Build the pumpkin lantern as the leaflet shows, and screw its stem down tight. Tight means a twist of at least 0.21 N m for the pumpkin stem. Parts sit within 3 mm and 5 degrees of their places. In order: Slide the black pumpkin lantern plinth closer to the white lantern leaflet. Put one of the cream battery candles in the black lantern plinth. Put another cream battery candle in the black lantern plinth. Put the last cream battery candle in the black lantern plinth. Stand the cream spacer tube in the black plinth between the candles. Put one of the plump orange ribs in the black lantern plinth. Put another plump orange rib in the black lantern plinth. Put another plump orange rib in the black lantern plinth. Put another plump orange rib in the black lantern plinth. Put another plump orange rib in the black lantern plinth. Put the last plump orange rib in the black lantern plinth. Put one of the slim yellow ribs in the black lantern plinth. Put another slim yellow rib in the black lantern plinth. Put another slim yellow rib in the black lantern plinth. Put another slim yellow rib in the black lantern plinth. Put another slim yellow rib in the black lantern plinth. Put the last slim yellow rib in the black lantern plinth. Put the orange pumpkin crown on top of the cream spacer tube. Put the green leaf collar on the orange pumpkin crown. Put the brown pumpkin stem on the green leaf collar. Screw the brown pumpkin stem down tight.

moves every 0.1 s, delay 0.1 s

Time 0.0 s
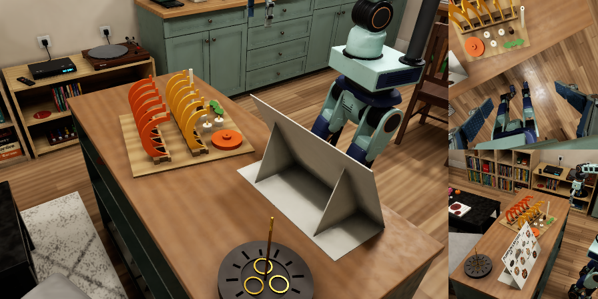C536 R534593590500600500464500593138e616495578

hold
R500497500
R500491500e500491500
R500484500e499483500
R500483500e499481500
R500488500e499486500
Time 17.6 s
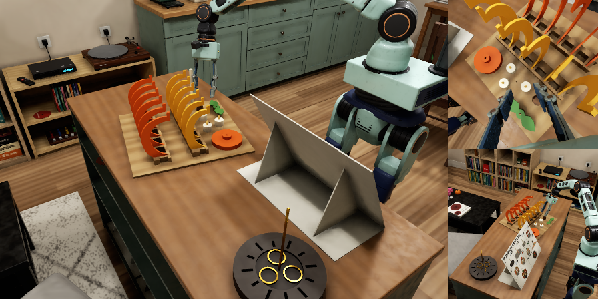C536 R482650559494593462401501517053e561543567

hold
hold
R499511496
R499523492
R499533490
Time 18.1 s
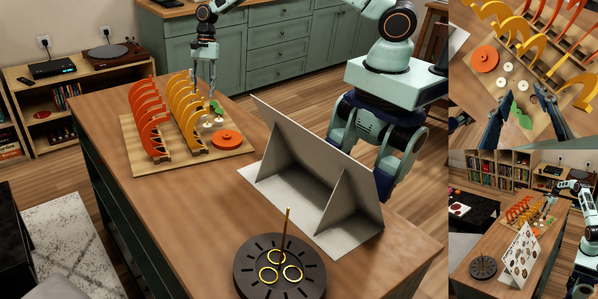C536 R481652559493593463402500518053e560544567

R499536490
R500532492
R500523495
R500513497
hold
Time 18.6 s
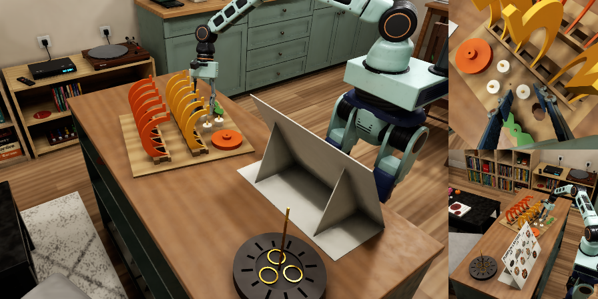C536 R481668555494593463401500517053e557554567

hold
R500499501500500500460
R500500501500500500460
R500500500500500500460
R500500500500500500460
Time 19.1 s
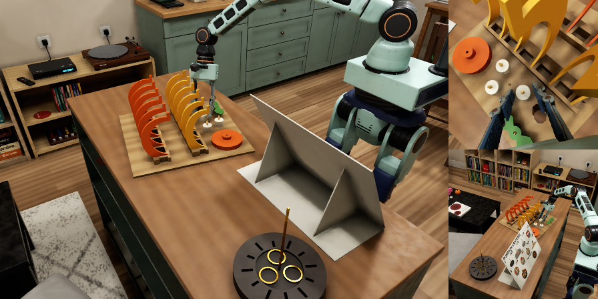C536 R481669555494593463402500517042e556554567

R500500500500500500490
R500500500500500500490e498499496
R500500500500500500490
hold
hold
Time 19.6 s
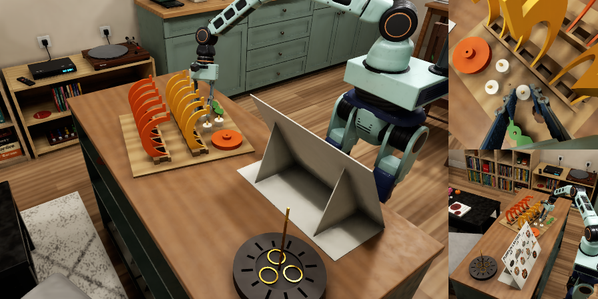C536 R481669554494593463402500517033e556554566

hold
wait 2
R501491498
R503482496
R510475488499500501500
R517475479
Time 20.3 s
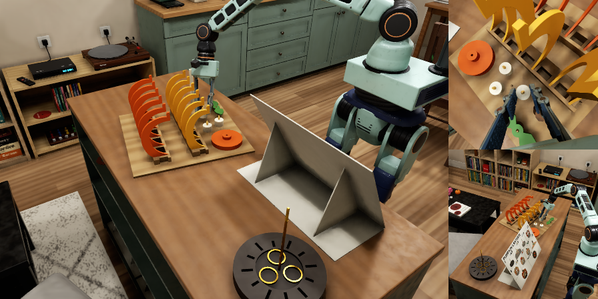C536 R482664553493593463402500517033e557550565

R520474473498499500500
R521475469498498499500
R522476464498495499500
R524478458498493498500
R524480453499490497500
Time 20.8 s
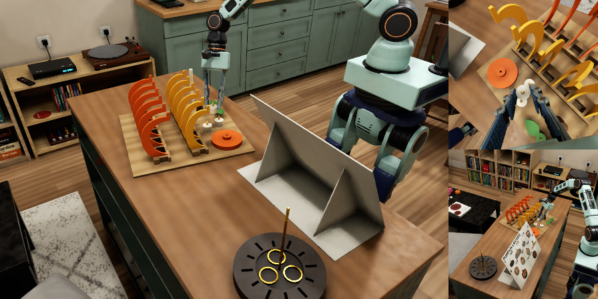C536 R493651537494591460401499513033e564532562

R524482450499488496500
R521485449499487496500
R519488448500487496500
R516491447500486496500
R513493445500486496500
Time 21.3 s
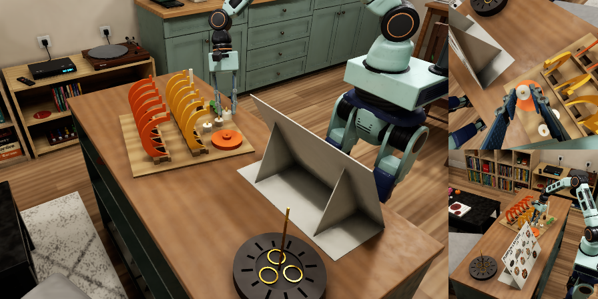C536 R504642509509591460401506491033e566523550

R507495445500486496500
R504497444500487496500
R503500441501488497500
R503502441501490497500
R504504442500493498500
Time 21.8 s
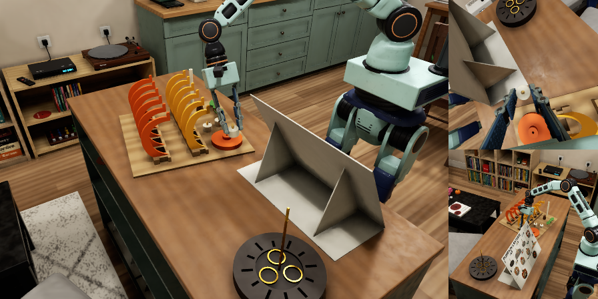C536 R508641479525590465407513467033e560529533

R505506444500496500500
R509508444
R511509442500501502500
R513511443500503502500
R514511444499504503500
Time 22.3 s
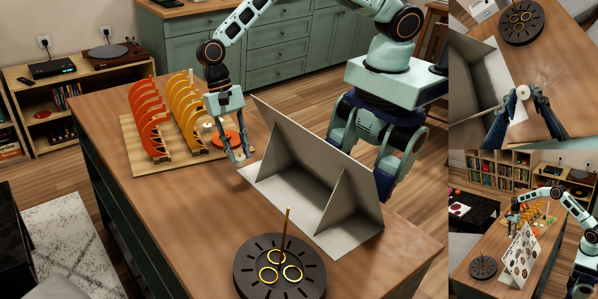C536 R512645448526591468408514463033e557537514

R516512443499506503500
R517513443499507503500
R517514445500508504500
R518515445500509504500
R518515445499509504500
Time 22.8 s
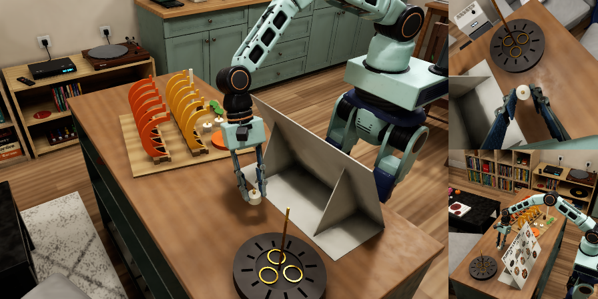C536 R521652417517592465404508474033e561542497

R519515446499509504500
R517515450500509505500
R516514453500509504500
R512512465500507503500
R508508477499504502500
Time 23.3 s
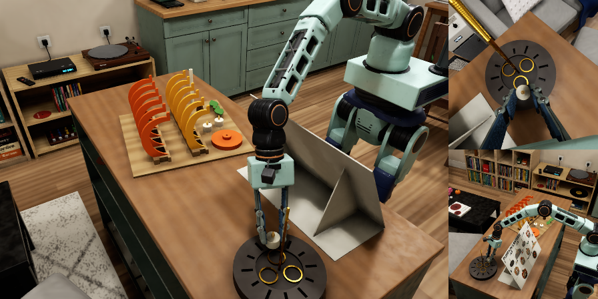C536 R530660390506593463401502490033e570548477

R504503489499502501500
hold
hold
hold
R500500500
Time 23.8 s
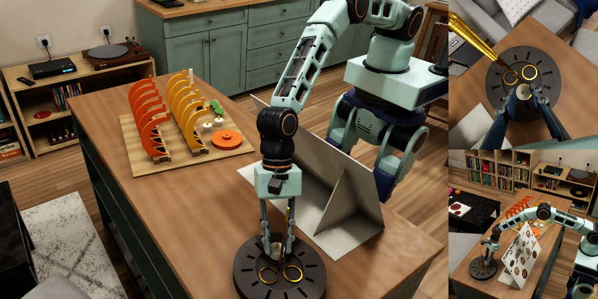C536 R532662386503593462400500492033e573551473

hold
R500502500501500501500
R500503499
R501504499
R501505500
R500504500
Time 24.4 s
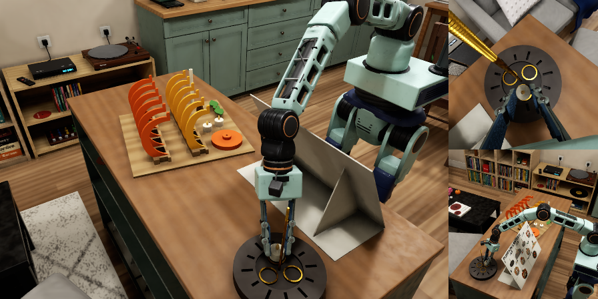C536 R532663385502593463400500492033e574551472

R500503500
R500503500
R500504500
R500503500
R500502500
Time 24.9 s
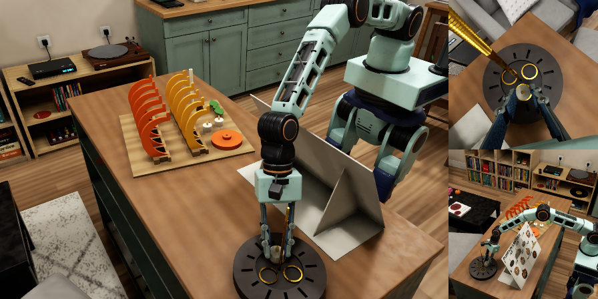C536 R532665385502593463400500492033e573553472

R500502500
R500503500
R500504500
R500500500
hold
hold
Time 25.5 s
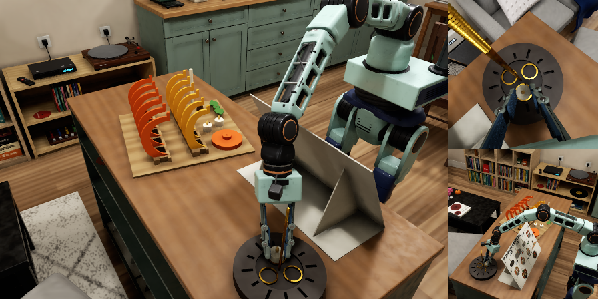C536 R532665385502593463400499492033e573553472

hold
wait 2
R500500500500500500515
R500500500500500500513
hold
hold
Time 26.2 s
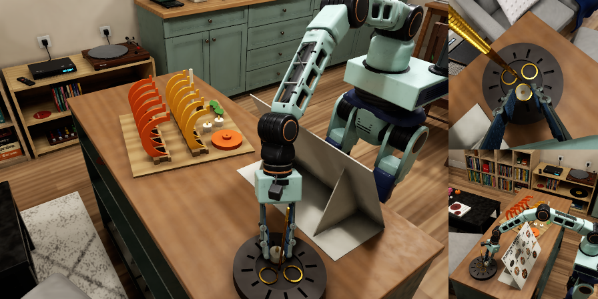C536 R532665385502593463400500492044e573553472

hold
hold
R500490500
R500481500
R499480505
R497487512501499498507
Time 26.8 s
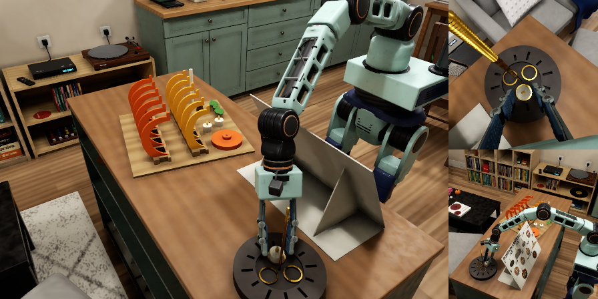C536 R532661385502593463400499492046e574550472

R494493525501499495500
R490497538500499494500
R486499550500499492500
R483499555500500491500
R480500556500502491500
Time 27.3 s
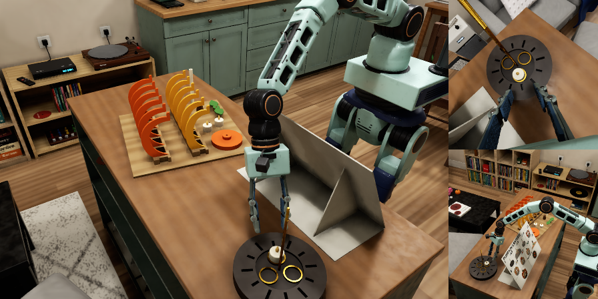C536 R528657401510593464401508491053e567544484

R478501555500503491500
R477501554500504492500
R477502555500506493500
R477502556500509493500
R477502556499512494500
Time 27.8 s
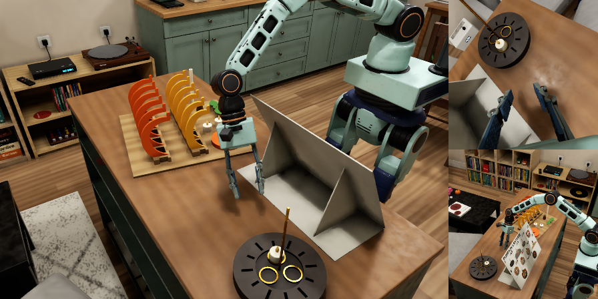C536 R516657431521590462403522498053e557544504

R480501554499514496500
R483499551499517498500
R487498548500520499500
R489498548500523500500
R492496551501528502500
